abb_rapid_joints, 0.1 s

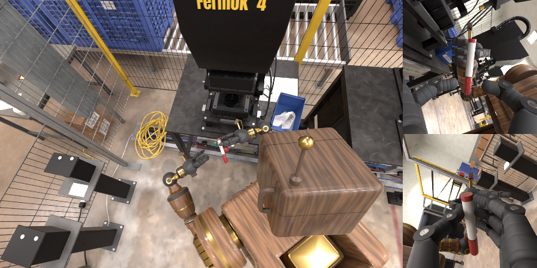R joints -8 10 129 -89 72 -86, 416 -39 212, 24 97 -1, 44 -12 -89, 13, tips 0 -17 145, 23 13 146, 0 14 147, -23 15 147. L joints -1 11 114 106 -87 85, 407 54 195, -6 -99 9, -45 11 89, 33, tips 0 26 129, 23 -102 129, 0 -25 131, -23 -102 129. Torso joints 832. Camera 102 169 1161, 40 -14 -90, -54 -83 -11
T_ROB_R: MoveAbsJ [-8.3,10.3,128.6,-89.4,71.9,-85.7], vmax, fine, tool0;
T_ROB_R: g_MoveTo 12.8;
T_ROB_R: Set_thumb [0.0,-16.8,144.9];
T_ROB_R: Set_index [23.0,13.3,146.3];
T_ROB_R: Set_middle [0.0,13.7,146.6];
T_ROB_R: Set_ring [-23.0,14.5,146.9];
T_ROB_L: MoveAbsJ [-1.2,11.0,114.0,106.4,-86.9,85.2], vmax, fine, tool0;
T_ROB_L: g_MoveTo 32.9;
T_ROB_L: Set_thumb [0.0,26.0,129.0];
T_ROB_L: Set_index [23.0,-102.3,129.5];
T_ROB_L: Set_middle [0.0,-24.5,130.6];
T_ROB_L: Set_ring [-23.0,-102.4,129.3];
Set_torso [832.2];

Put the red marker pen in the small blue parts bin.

T_ROB_R: MoveAbsJ [-8.7,19.5,131.2,-87.4,74.3,-79.2], vmax, fine, tool0;
T_ROB_R: g_MoveTo 0.0;
T_ROB_R: Set_thumb [0.0,-10.7,142.9];
T_ROB_R: Set_index [23.0,10.3,145.3];
T_ROB_R: Set_middle [0.0,9.8,145.4];
T_ROB_R: Set_ring [-23.0,11.7,145.9];
T_ROB_L: MoveAbsJ [-1.3,12.3,113.7,107.8,-86.4,84.6], vmax, fine, tool0;
T_ROB_L: g_MoveTo 33.0;
T_ROB_L: Set_thumb [0.0,25.9,129.1];
T_ROB_L: Set_index [23.0,-102.8,129.3];
T_ROB_L: Set_middle [0.0,-24.4,130.4];
T_ROB_L: Set_ring [-23.0,-101.7,129.6];
